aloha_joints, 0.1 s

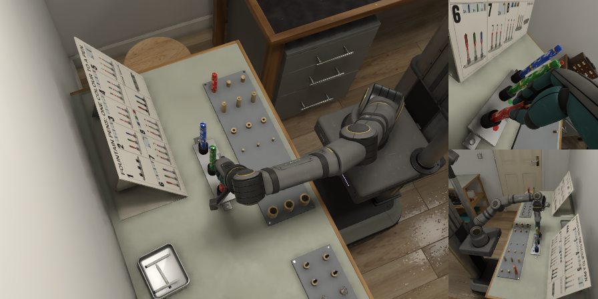R joints -42 57 -68 47 14 97 86, 563 47 964, 0 0 -100, -3 -100 0, 4, tips 13 30 104, 18 48 106, 4 46 105. Torso joints 434. Base. Camera 776 476 2148, -19 -39 -90, -92 38 3
[-0.741, 0.990, -1.178, 0.822, 0.247, 1.690, 1.504, 0.05, 0.013, 0.030, 0.104, 0.018, 0.048, 0.106, 0.004, 0.046, 0.105, 0.434, 0.000, 0.000, 0.000]

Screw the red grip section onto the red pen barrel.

[-0.660, 1.037, -1.163, 0.688, 0.276, 1.805, 1.581, 0.00, 0.016, 0.043, 0.099, 0.017, 0.036, 0.101, 0.004, 0.042, 0.103, 0.434, 0.000, 0.000, 0.000]
